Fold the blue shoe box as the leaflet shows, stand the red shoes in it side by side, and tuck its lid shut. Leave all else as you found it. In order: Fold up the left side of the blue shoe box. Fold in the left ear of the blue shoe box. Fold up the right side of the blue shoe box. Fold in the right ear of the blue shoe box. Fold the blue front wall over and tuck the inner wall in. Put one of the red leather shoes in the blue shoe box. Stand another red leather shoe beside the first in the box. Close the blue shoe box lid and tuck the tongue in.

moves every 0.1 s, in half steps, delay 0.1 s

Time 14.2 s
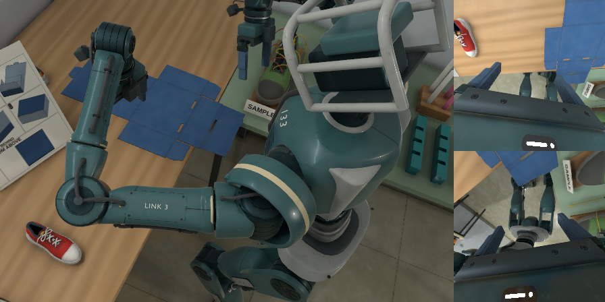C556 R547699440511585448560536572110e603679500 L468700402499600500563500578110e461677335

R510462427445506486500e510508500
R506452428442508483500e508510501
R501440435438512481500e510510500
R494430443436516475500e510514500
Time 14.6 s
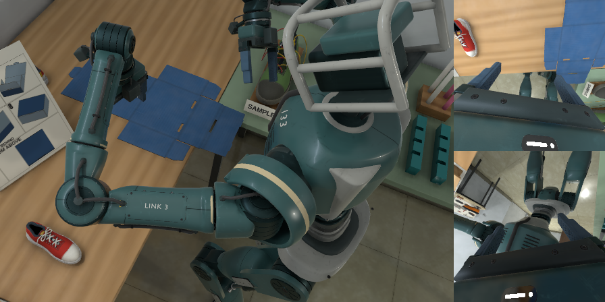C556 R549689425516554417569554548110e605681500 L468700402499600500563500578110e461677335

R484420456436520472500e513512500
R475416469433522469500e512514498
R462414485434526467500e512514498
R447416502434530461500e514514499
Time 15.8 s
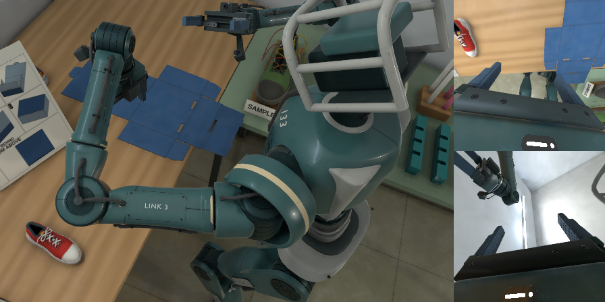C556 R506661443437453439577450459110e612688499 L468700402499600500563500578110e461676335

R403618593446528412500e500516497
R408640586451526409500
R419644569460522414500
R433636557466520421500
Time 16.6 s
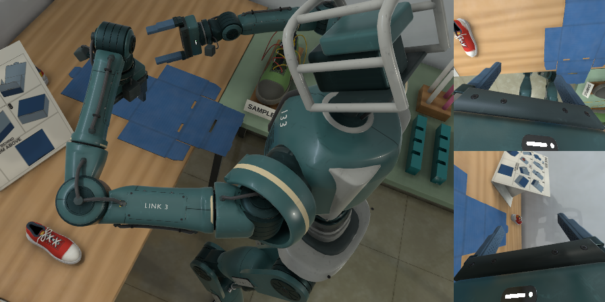C556 R476712468408530474471405493110e600694497 L468700402499600500563500578110e461677335

R477568529484516446500e447506489
R485562523485516447500e446508488
R491554518485516450500e447504486
R499548511485516450500e449502485
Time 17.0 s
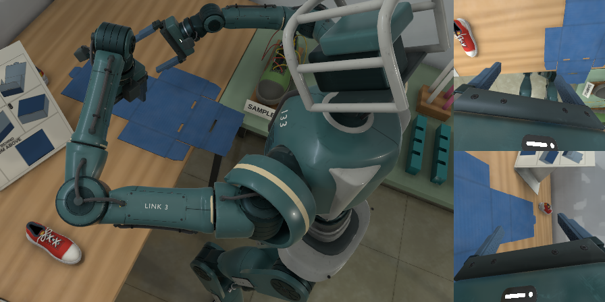C556 R472726473423560478437423508110e589696494 L468700402499600500563500578110e461677335

R507542505485514453500
R513536500486512455500e456500484
R517528496486512457500e459502482
R521526493487512459500
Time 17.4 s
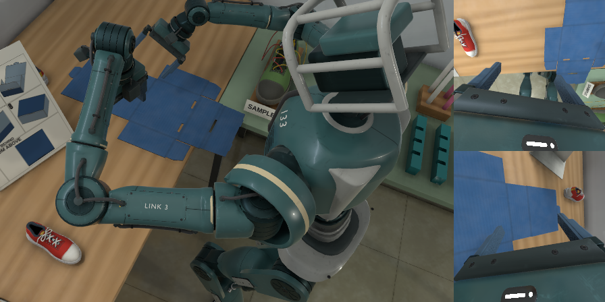C556 R475733474445580477417450522110e580696491 L468700402499600500563500578110e461677335

R521520491489510462500e465500482
R522514489489508465500
R523510487489508468500e472502484
R521508488491506471500
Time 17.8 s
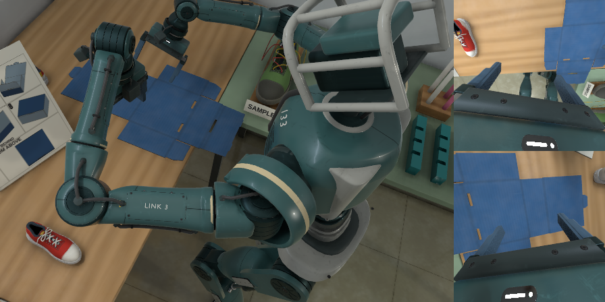C556 R479737472466590473408475532110e573695487 L468700402499600500563500578110e461677335

R520506486493504472500
R520502489494504477500e480500488
R518500490495504481500
R514502491496502485500
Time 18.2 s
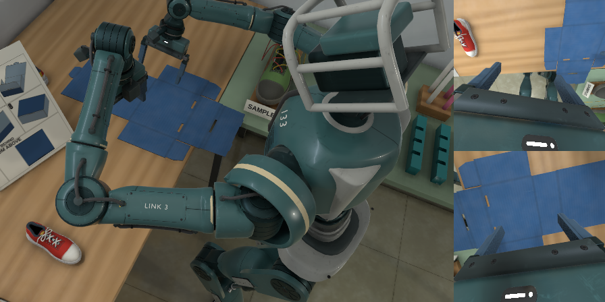C556 R484738469481593469407493535110e569695485 L468700402499600500563500578110e461677335

R511498494497502487500
R508500494498502491500
R503500497499500496500
hold
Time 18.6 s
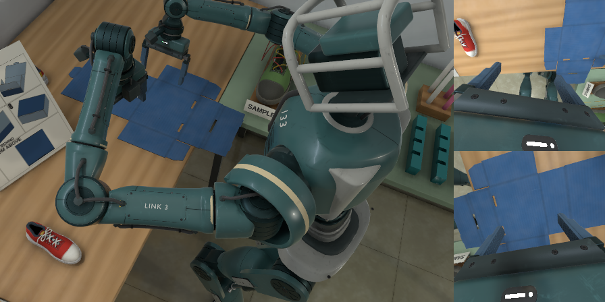C556 R485738468487594468407500536110e567695484 L468700402499600500563500578110e461677335

R500500500
hold
hold
R502508499500500500494 L503504503500516500489e499492496
R502516499500500500488 L505510506500532500477e499482496
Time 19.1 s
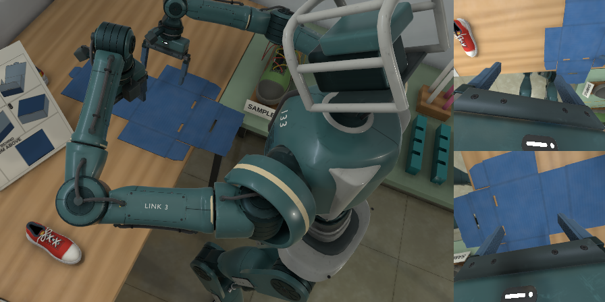C556 R485738468487594468407500536110e567695484 L468700402499600500564500577109e461676334

R502520499 L506516508500538500500e499482493
R500518500500500500491 L508520506500538500480e499484493
R500520500e501514494 L508528506500538500500e499488493
R500518500500502500494 L508532509500536500486e501486494
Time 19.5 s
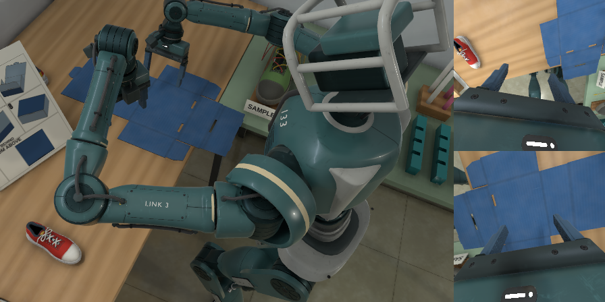C556 R486742468488594468407500536093e567697483 L469704403499600500583500556076e461673333

R500518500 L508536509500536500500e499492493
R501516502500500500494 L506538508500538500486e500494497
R502518499 L508544506500538500500
R502522499500500500494 L512550508500538500486
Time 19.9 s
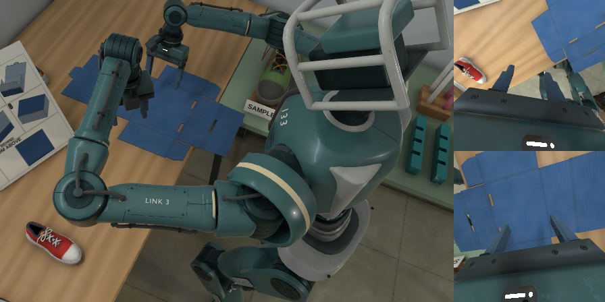C556 R486745468488594468407500536080e567699483 L471712405499600500595501532053e461672333

R501516502 L512550511502538499500
R503518500500500500494 L510552510502536499485
R501518502 L510556510500538500500
R500518500500500500494 L510558510500538500485
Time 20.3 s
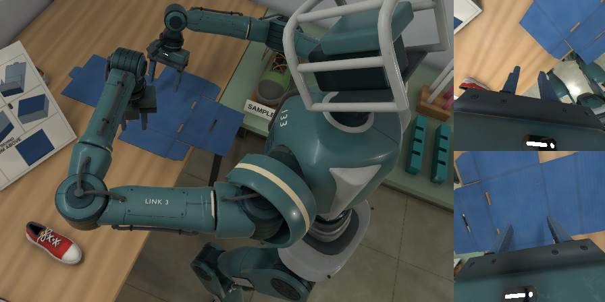C556 R486749468487594468407500536068e568701482 L473723407500600501600500505030e461677334

R500518500 L509558511500536500500
R502518499500500500494 L509558511501536502487
R502518499 L508560509501538502500e502518509
R500518497500500500494 L509562508500536500497
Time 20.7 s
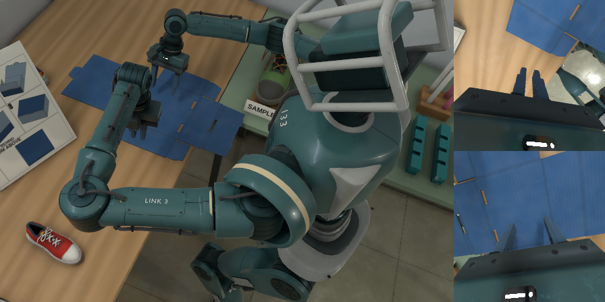C556 R486753468487594468407500536056e568702482 L475735409500600501597500477006e461683336

R499518498 L508566509500524500500
R500518500500500500494 L509574511500512500495
R502518499 L507584515
R502518499 L504586515
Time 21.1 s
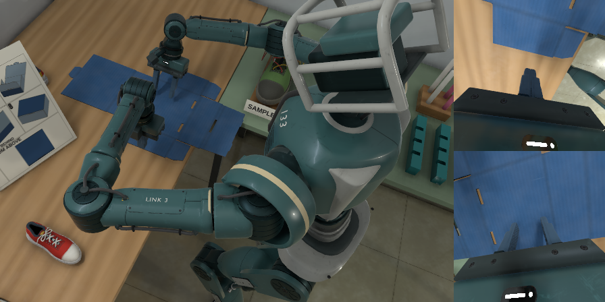C556 R486757467487594468407500536044e568704481 L476750411500600500592500462000e463690339

L503558510
hold
hold
hold
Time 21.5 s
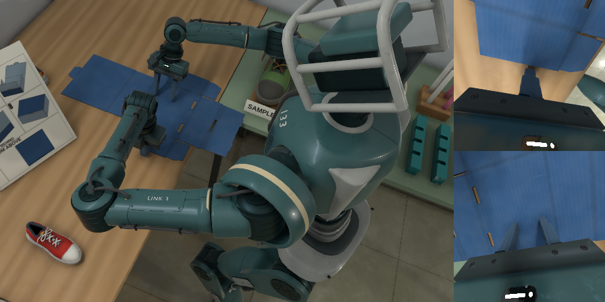C556 R486759467487594468407500536044e568705481 L477760413500600500593500462000e464693341

R500500500
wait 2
R500502500
R502504499
R502504499
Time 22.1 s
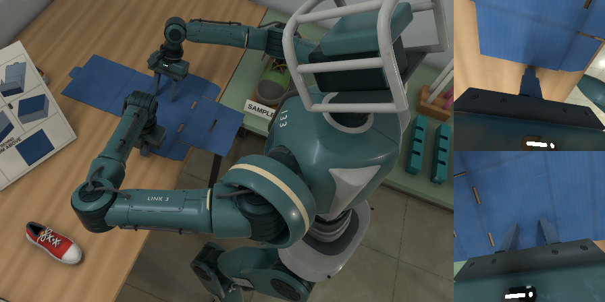C556 R487759467487594468407500536044e568705481 L477760413500600501593500462000e464693341

R500504500
R500504500
R500504500
hold
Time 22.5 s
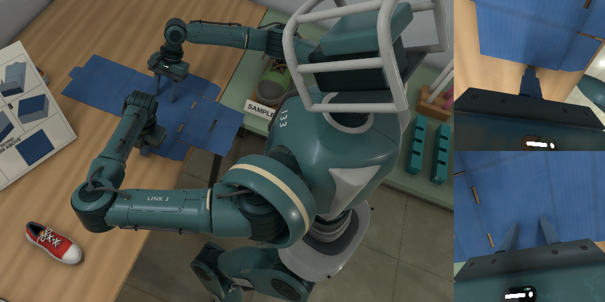C556 R487760467487594468407500536044e568705481 L477760413500600501593500462000e464693341

R500502500
R500504500
hold
R500506500
R500508500
R500500500
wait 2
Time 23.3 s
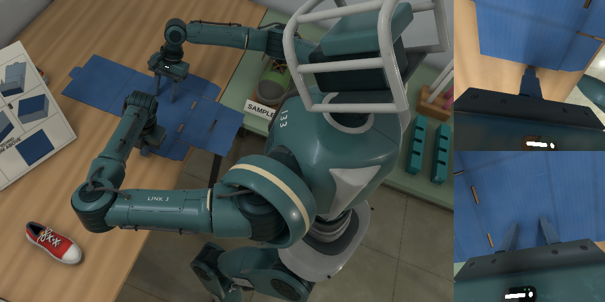C556 R487760467487594468407500536044e568705480 L477760413500600501593500462000e464693341

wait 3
R502502499
R502506499
R502508499
R500510500
hold
R500512500
hold
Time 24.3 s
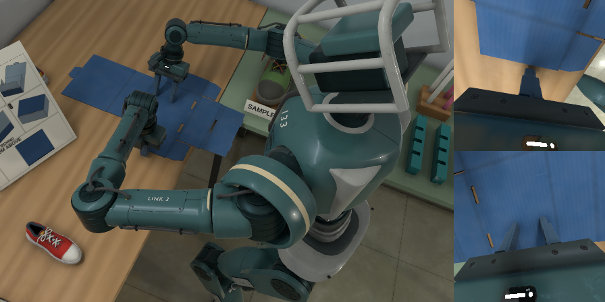C556 R487760467487594468407500537044e568706480 L477760413500600501593501462000e464693341

R500510500
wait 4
L498502501
hold
L500502500
hold
L500502500
L500504500
hold
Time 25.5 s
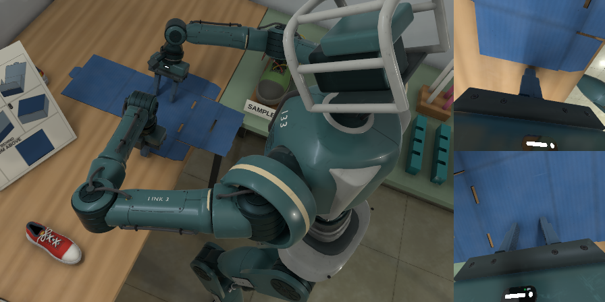C556 R487760467487594468407500537044e568706480 L477760413500600501593501462000e464693341

L500504500
hold
L498504501
hold
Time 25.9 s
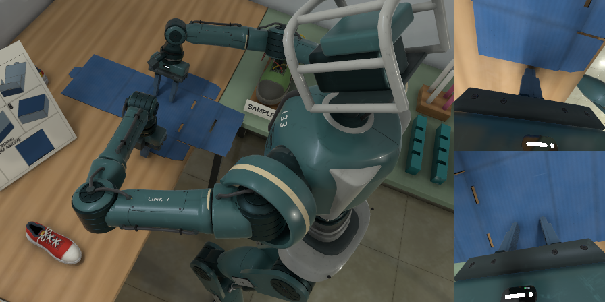C556 R487760467487594468407500537044e568706480 L477761413500600501593501462000e464694341

hold
L500502500
L501504502
hold
hold
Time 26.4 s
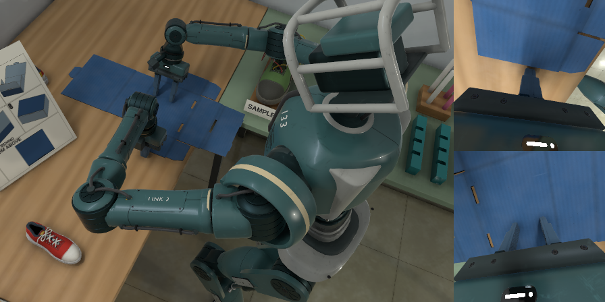C556 R487760467487594468407500537044e568706480 L477762413500600501593501462000e464694341

hold
L498502501
L498504501
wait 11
L498500501
hold
L500500503
L500500503
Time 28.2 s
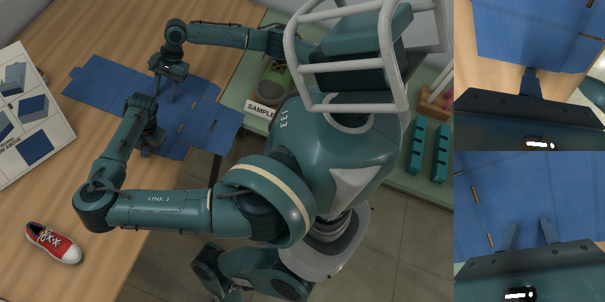C556 R487760467487594468407500537044e568706480 L477762413500600501593500462000e464694341

hold
hold
L500500503
hold
hold
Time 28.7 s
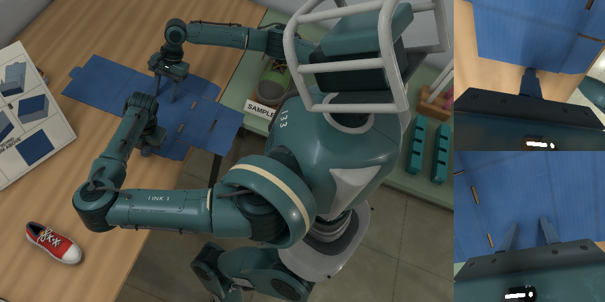C556 R487760467487594468407500537044e568706480 L477762414500600501593501462000e464694342

hold
L500502503
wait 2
L500502503
hold
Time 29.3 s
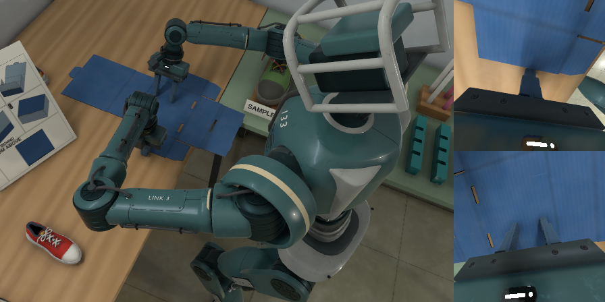C556 R487760467487594468407500537044e568706480 L477762414500600501593501462000e464694342

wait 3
L501500502
hold
L501502504
hold
L500500500
hold
hold
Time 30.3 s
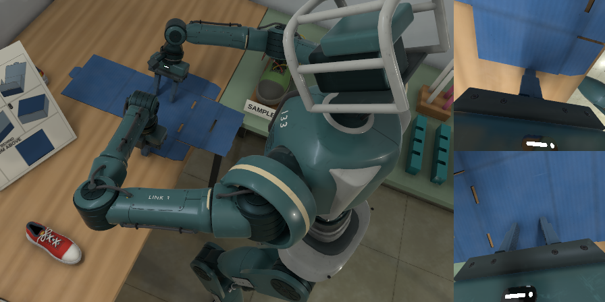C556 R487760467487594468407500537044e568706480 L477762414500600501593501462000e464694342

L498502501
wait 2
L500502503
L503502503
L504502505500500497500
L504502507
hold
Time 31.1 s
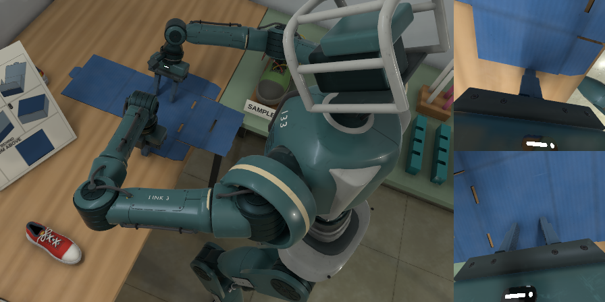C556 R487760467487594468407500536044e568705480 L477762414500600500593500463000e464694343

hold
L504500507
hold
L502496506504500499500
R500510497 L502494506
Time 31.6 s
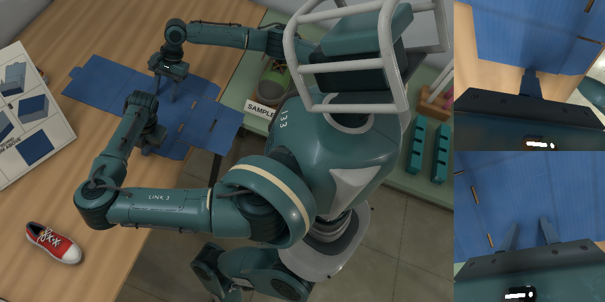C556 R487760467487594468407500536044e568705480 L477762415501600500593499463000e464694343

L502494506
L501494504
L502492506504500499500
L502490506506500498500
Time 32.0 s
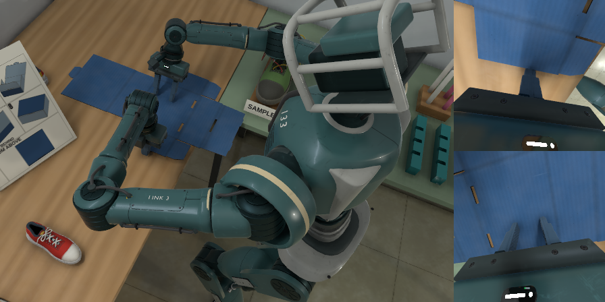C556 R487760467487594468407500536044e568705480 L477761415501600501593500463000e464694342

L502490506
L502490506504502499500
L500492503
L498492501503500497500
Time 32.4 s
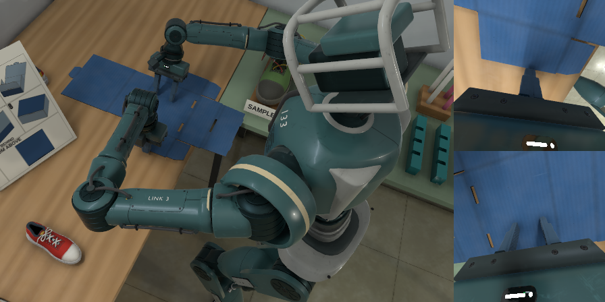C556 R487760467487594468407500536044e568705480 L478759416501600504593500462000e464693341

L500492503
L500494503503500497500
L500494503
L500494503503500500500
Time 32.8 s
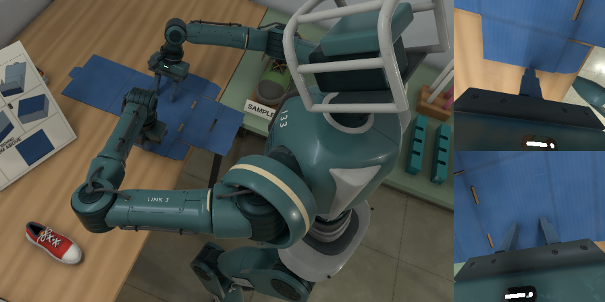C556 R487760467487594468407500536044e568705480 L478757416503600506593500462000e463693340

L501492504503500500500
L503492503503500497500
L501496502
hold
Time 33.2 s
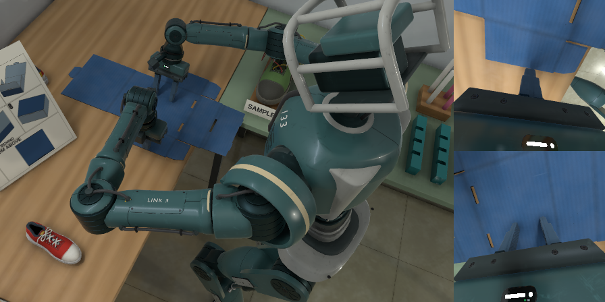C556 R487760467487594468407500536044e568705480 L478755417504600508593500462000e463693339

hold
hold
hold
L512504474510500497500
L525504448522500492500
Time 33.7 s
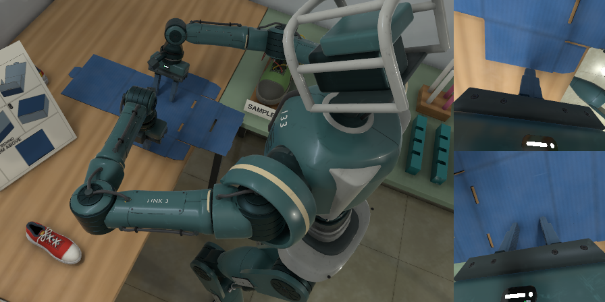C556 R487760467487594468407500536044e568705480 L479756415504599511593500462000e463693336

L532506435527498488500
L532504438525500490500
L534504438525500490500
L534504438524500488500
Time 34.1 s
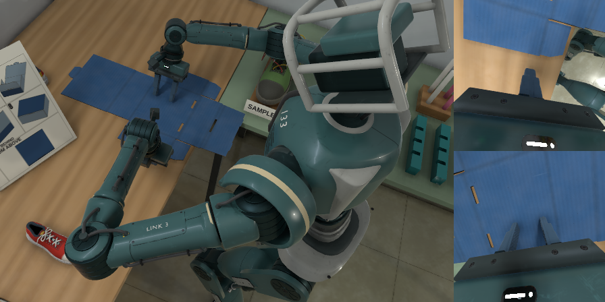C556 R487760467487594468407500536044e568705480 L487756401511595530593501463000e466694313

L533504436525500487500
L533502436527500488500
L535504435525500490500
L533504436524502488500
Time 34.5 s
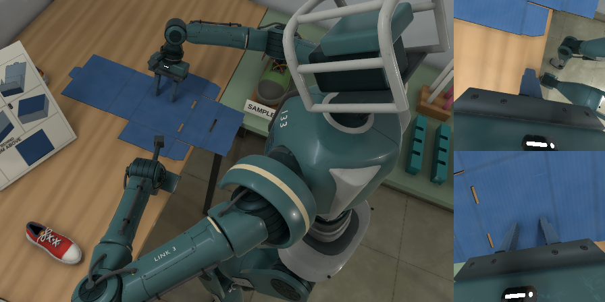C556 R487760467487594468407500536044e568705480 L494757388518586547593501463000e475689291

L535502435525502487500
L532500438525500490500
L519500461
L505500488506500498500
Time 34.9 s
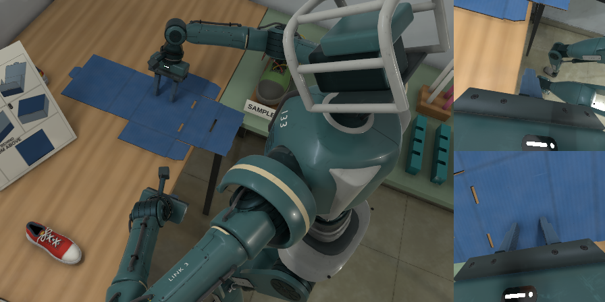C556 R487760467487594468407500536044e568705480 L501757376523576560593501463000e485680277

L500500500
hold
R499510496
R497510490
R492510481
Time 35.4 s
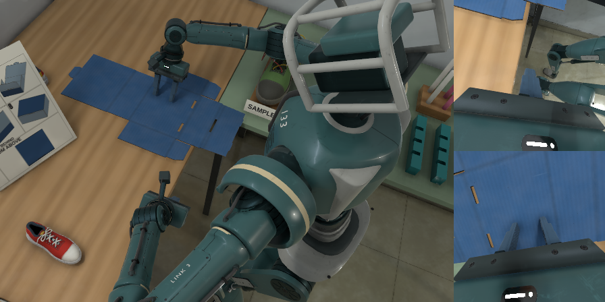C556 R487760467487594468407500536044e568705480 L501757376524576561593501462000e485679277

R490510475
R491508474
R491508474
R493508472
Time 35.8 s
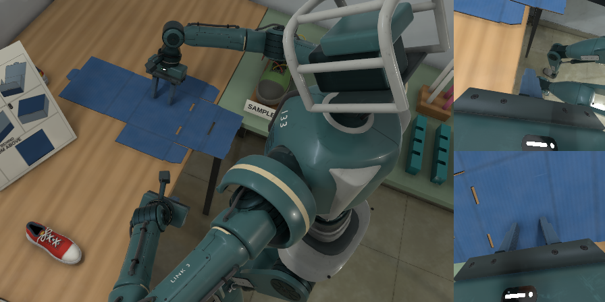C556 R485760463488594468407500537044e566706479 L501757376524576561593501462000e485679277

R494508474
R497508477
R499508477
R499508477
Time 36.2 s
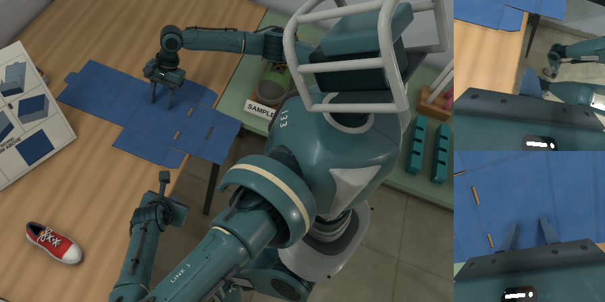C556 R484760459487594468407500537044e566707478 L501757376524576561593501462000e485679277

R501508476
R501508476
R504508476
R504508476
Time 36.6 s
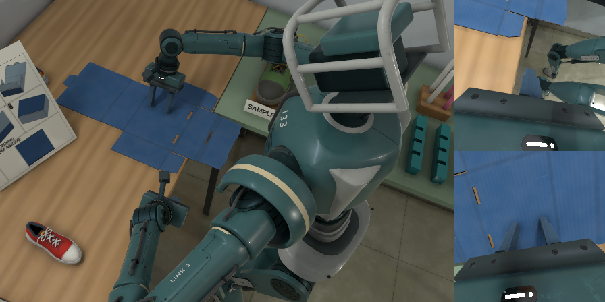C556 R484760455487594468407500536044e566707477 L501757376524576561593501462000e485679277

R507508476
R508508475
R508508475
R508508475
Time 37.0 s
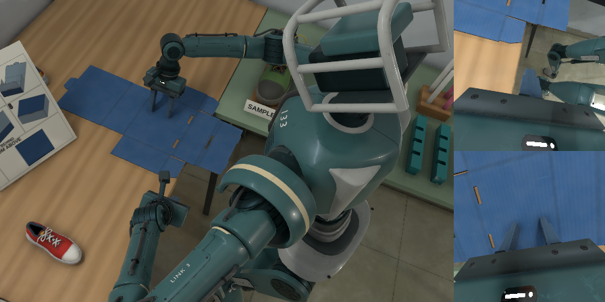C556 R485760450487594468407500536044e567709477 L501757376524576561593501462000e485679277

R512508477
R512508480
R513508481
R515508480
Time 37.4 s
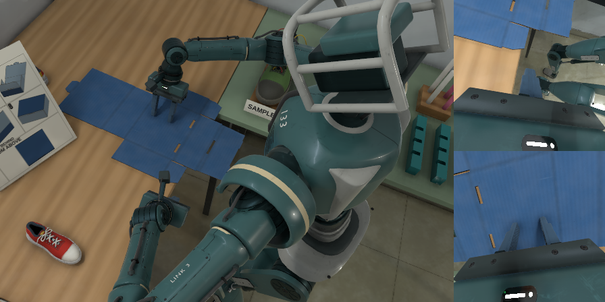C556 R487760446487594468407500537044e568710478 L501757376524576561593501462000e485679277

R516508482
R516508482
R516508484
R517506486
